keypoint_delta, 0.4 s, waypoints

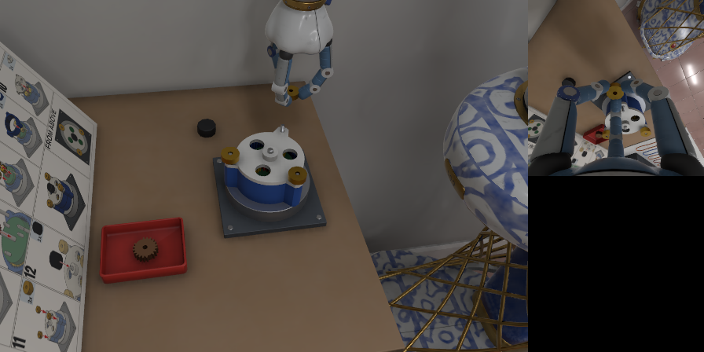R 66 454 570, 0 100 1, 54 1 -84, 20, tips 0 -19 146, 15 8 146, -16 9 146. Base. Camera 565, 4 75 66, 100 -5 0

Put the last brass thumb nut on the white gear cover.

R492486464497501468503500527t500510496i488492493m513493494 B500500500
